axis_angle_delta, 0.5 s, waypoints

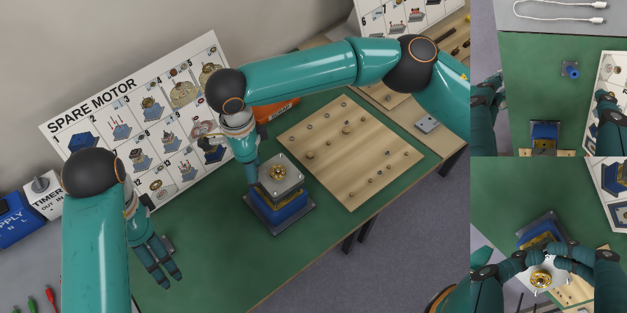R 568 -22 128, -8 -6 -99, 73 -69 -2, 6, tips 0 -13 129, 12 6 129, -12 13 132. L 596 225 172, 0 0 -100, 97 -25 0, 126, tips 0 76 146, 12 -74 147, -12 -74 147. Base. Camera 277 262 778, 44 -36 -82, -75 -65 -11

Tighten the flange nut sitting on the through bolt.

right position: -0.6 0.3 0.0; rotation: 0.09 0.06 0.99 58.9; gripper: 0.8; thumb: 0.0 -0.1 0.0; index: 0.0 0.6 0.2; middle: 0.0 -0.1 -0.1
left position: 0.0 0.0 -0.1; gripper: 12.6; thumb: 0.0 0.0 0.0; index: 0.0 0.0 0.0; middle: 0.0 0.0 0.0
base: 0.0 0.0 0.0
